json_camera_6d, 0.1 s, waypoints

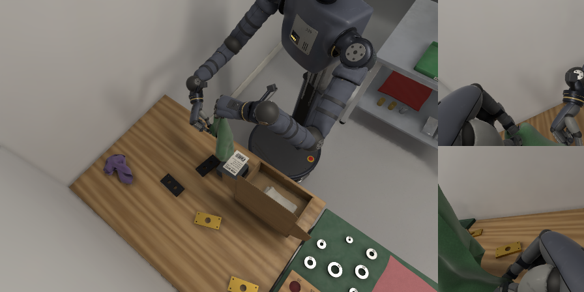R -42 -68 1304, 66 71 24, -62 69 -36, 0, tips 14 38 125, 17 51 126, 7 45 62, -10 42 56, -22 41 51. L 10 -121 1047, -27 24 93, 84 54 11, 0, tips 15 -39 123, 17 -52 124, 7 -45 62, -10 -43 56, -22 -42 51. Base. Camera 1386, -5 -44 -89
{"right": {"position": [-0.042, -0.068, 1.304], "rotation": [0.422, -0.093, -0.902, -0.622, 0.694, -0.363], "gripper": 0.000, "thumb": [0.014, 0.038, 0.125], "index": [0.017, 0.051, 0.126], "middle": [0.007, 0.045, 0.062], "ring": [-0.010, 0.042, 0.056], "little": [-0.022, 0.041, 0.051]}, "left": {"position": [0.010, -0.121, 1.047], "rotation": [0.475, -0.810, 0.342, 0.837, 0.536, 0.106], "gripper": 0.000, "thumb": [0.015, -0.039, 0.123], "index": [0.017, -0.052, 0.124], "middle": [0.007, -0.045, 0.062], "ring": [-0.010, -0.043, 0.056], "little": [-0.022, -0.042, 0.051]}, "base": [0.000, 0.000, 0.000]}

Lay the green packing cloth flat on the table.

{"right": {"position": [-0.063, -0.082, 1.307], "rotation": [0.448, -0.089, -0.889, -0.621, 0.685, -0.381], "gripper": 0.001, "thumb": [0.017, 0.059, 0.118], "index": [0.020, 0.032, 0.117], "middle": [0.007, 0.045, 0.063], "ring": [-0.010, 0.042, 0.056], "little": [-0.021, 0.041, 0.052]}, "left": {"position": [0.006, -0.121, 1.047], "rotation": [0.417, -0.841, 0.344, 0.865, 0.483, 0.133], "gripper": 0.000, "thumb": [0.017, -0.052, 0.118], "index": [0.019, -0.041, 0.119], "middle": [0.007, -0.045, 0.062], "ring": [-0.011, -0.043, 0.056], "little": [-0.022, -0.042, 0.052]}, "base": [0.000, 0.000, 0.000]}
